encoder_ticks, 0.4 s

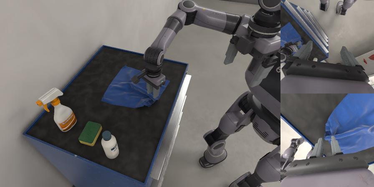R joints 102 48 -110 88 -81 80 19, 495 -298 950, 0 0 -100, 33 -94 -1, 28. L joints 137 -2 -96 73 -43 97 -104, 338 -49 1228, 0 0 -100, 0 100 0, 94. Torso joints 390. Camera 756 213 1595, -24 -62 -75, -92 39 -3
3207,2590,799,3049,1125,2953,2260,28,3609,2029,955,2882,1562,3151,859,94,390

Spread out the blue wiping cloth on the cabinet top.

3195,2519,780,2971,1144,2922,2436,28,3609,2029,956,2881,1562,3152,859,94,390
